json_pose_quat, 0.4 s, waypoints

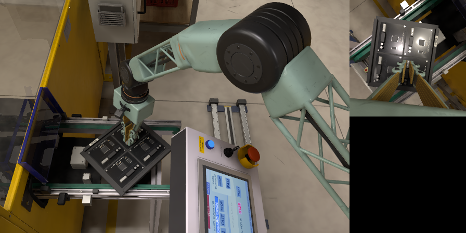R 649 672 160, -14 11 -98, 71 71 -2, 11. Camera 88 595 1171, 55 -8 -83, -3 -100 8
{"arm": {"position": [0.649, 0.672, 0.160], "rotation": [0.084, -0.381, -0.920, -0.024], "gripper": 0.011}}

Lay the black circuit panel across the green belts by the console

{"arm": {"position": [0.652, 0.645, 0.157], "rotation": [0.089, -0.192, -0.977, -0.004], "gripper": 0.000}}
